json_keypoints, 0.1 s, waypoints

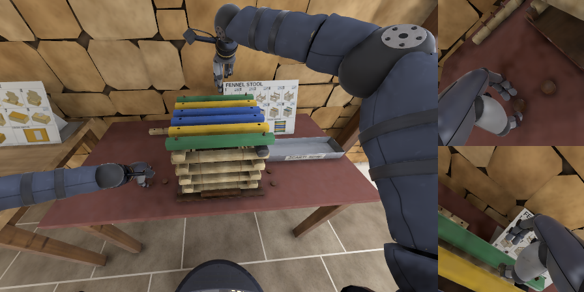R 697 -11 328, 0 0 -100, 100 7 0, 41, tips 15 19 124, 24 75 125, 6 75 125, -10 40 66, -21 39 59. L 474 301 15, 0 0 -100, -100 -7 0, 31, tips 16 -27 123, 24 -73 125, 6 -72 124, -10 -40 65, -21 -40 58. Base. Head -1 45. Camera 132 -1 565, 71 -1 -71, -2 -100 0
{"right": {"points": [696.7, -10.7, 448.3, 666.1, -12.7, 328.3, 727.5, -8.6, 328.3], "thumb": [14.9, 18.7, 124.5], "index": [23.6, 74.9, 125.2], "middle": [6.4, 75.5, 125.0], "ring": [-9.8, 40.2, 66.3], "little": [-21.0, 39.3, 59.2]}, "left": {"points": [475.0, 300.9, 135.5, 449.2, 299.3, 15.6, 499.6, 302.7, 15.3], "thumb": [15.7, -26.7, 123.0], "index": [23.5, -73.0, 124.9], "middle": [6.0, -71.5, 124.1], "ring": [-10.0, -40.5, 64.7], "little": [-21.1, -39.5, 58.5]}, "base": [0.0, 0.0, 0.000], "head": [-0.016, 0.786]}

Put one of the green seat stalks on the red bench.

{"right": {"points": [696.5, -11.2, 449.2, 666.0, -13.4, 329.1, 727.8, -9.0, 329.3], "thumb": [15.0, 18.6, 124.5], "index": [23.6, 74.2, 125.1], "middle": [6.4, 74.8, 124.9], "ring": [-9.9, 39.5, 65.8], "little": [-21.0, 39.5, 59.4]}, "left": {"points": [474.2, 300.6, 225.5, 443.8, 299.1, 105.4, 505.0, 302.9, 105.5], "thumb": [15.0, -18.4, 124.3], "index": [24.1, -74.5, 125.2], "middle": [5.9, -75.4, 124.7], "ring": [-10.1, -40.6, 66.0], "little": [-20.6, -39.5, 59.8]}, "head": [-0.021, 0.785]}
